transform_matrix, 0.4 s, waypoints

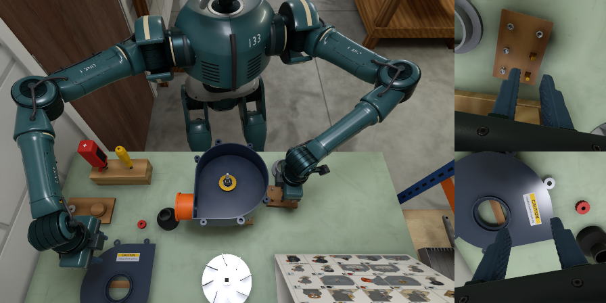R 531 -430 922, 0 0 -100, -98 19 0, 46. L 447 111 861, 0 0 -100, 97 -24 0, 24. Base. Camera 704 -116 1635, -49 8 -87, 18 98 -1
right matrix: -0.188 -0.982 -0.001 0.531 -0.982 0.188 0.000 -0.430 0.000 0.001 -1.000 0.922; gripper: 0.046
left matrix: 0.236 0.972 -0.002 0.447 0.972 -0.236 -0.002 0.111 -0.003 -0.001 -1.000 0.861; gripper: 0.024
base: 0.000 0.000 0.000

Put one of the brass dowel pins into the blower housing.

left matrix: 0.185 0.983 0.002 0.451 0.983 -0.185 0.005 0.117 0.005 0.001 -1.000 0.797; gripper: 0.023
